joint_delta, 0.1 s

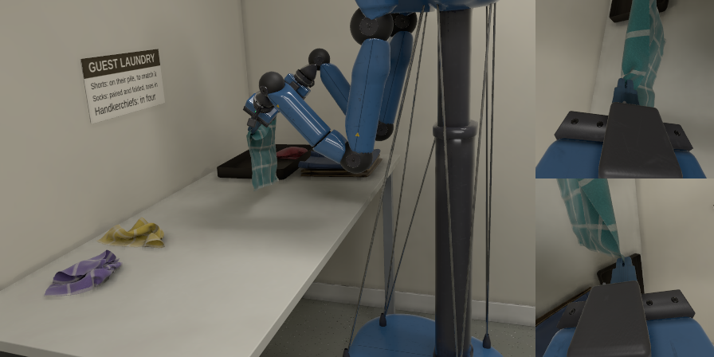R joints -19 6 142 -4 -104 -77, 490 -90 305, 68 16 -72, 73 1 69, 2. L joints 5 3 136 34 -100 -85, 491 130 278, 54 -51 -67, -79 -4 -61, 2. Torso joints 728. Base. Camera -262 1768 601, 39 -88 -27, -92 -38 -8

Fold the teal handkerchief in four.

R493535497478479497498 L514524435568502522498 B500500500
